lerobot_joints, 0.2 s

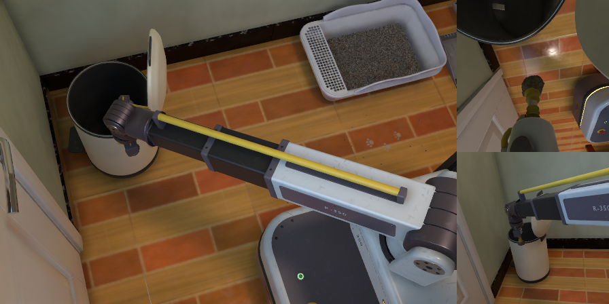R joints 43 72 133 130 -1 -74 44, 563 -477 405, -3 1 -100, -100 -7 3, 0. Torso joints 330. Camera 567 130 1825, -16 -34 -92, -96 29 6
{"j1.pos": 42.7, "j2.pos": 71.8, "j3.pos": 133.2, "j4.pos": 130.0, "j5.pos": -0.8, "j6.pos": -73.6, "j7.pos": 43.6, "grip.pos": 0, "t1.pos": 330.0}

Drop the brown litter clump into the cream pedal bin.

{"j1.pos": 43.6, "j2.pos": 73.8, "j3.pos": 160.4, "j4.pos": 157.3, "j5.pos": -1.5, "j6.pos": -77.0, "j7.pos": 42.6, "grip.pos": 0, "t1.pos": 330.0}
